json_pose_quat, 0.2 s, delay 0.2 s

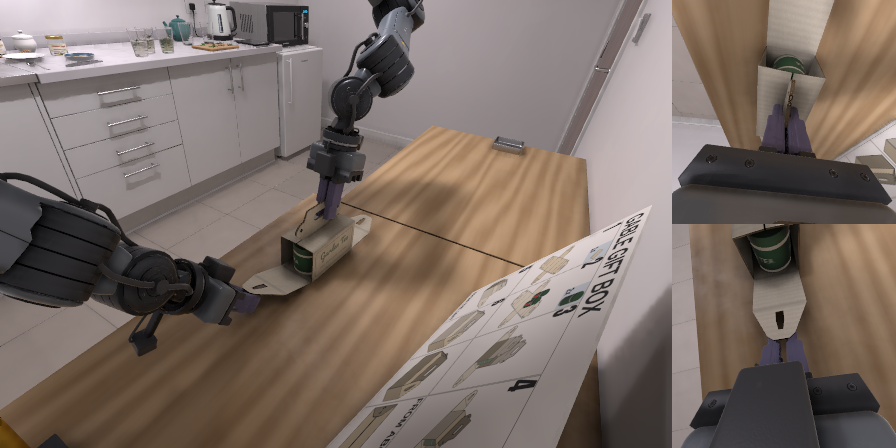R 254 -182 31, 8 68 -73, 99 -12 0, 12. L 278 26 103, -2 -26 -97, 99 -11 1, 8. Base. Camera 552 -460 451, -38 74 -56, 87 49 6
{"right": {"position": [0.254, -0.182, 0.031], "rotation": [0.244, -0.695, -0.618, -0.273], "gripper": 0.012}, "left": {"position": [0.278, 0.026, 0.103], "rotation": [0.090, 0.740, 0.660, -0.096], "gripper": 0.008}, "base": [0.000, 0.000, 0.000]}

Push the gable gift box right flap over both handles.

{"right": {"position": [0.255, -0.174, 0.051], "rotation": [0.248, -0.693, -0.617, -0.279]}, "left": {"position": [0.276, 0.026, 0.098], "rotation": [0.089, 0.740, 0.659, -0.097], "gripper": 0.005}}
